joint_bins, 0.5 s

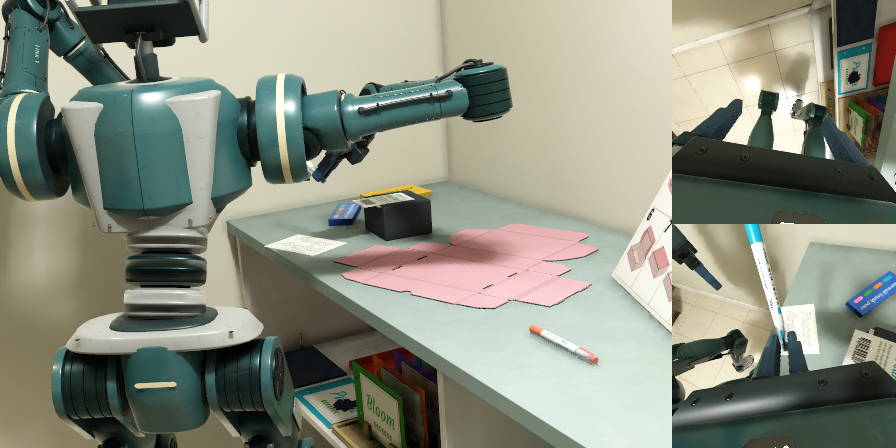R joints 38 99 -40 135 114 -42 -29, 364 -243 965, 38 60 -71, 85 -53 1, 12. L joints 139 8 -144 124 127 -36 71, 341 88 885, 0 0 -100, 0 -100 0, 110. Torso joints 332. Base. Camera -1485 -380 1338, 97 6 -25, 4 -100 -8

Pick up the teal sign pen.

132 80 143 116 102 90 143 0 128 128 128 128 128 128 128 255 128 132 132 109
